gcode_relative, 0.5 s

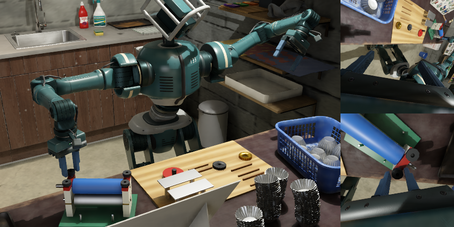R 395 -526 150, 0 1 -100, 38 -92 0, 34. L 264 420 346, 10 -61 -79, -2 -79 61, 110. Base. Camera 1522 -715 851, -82 39 -42, 43 90 0

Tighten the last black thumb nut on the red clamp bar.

T1 G91 G1 X0.3 Y-0.1 Z-0.1 A-0.7 B-0.2 C60.4 S34.2
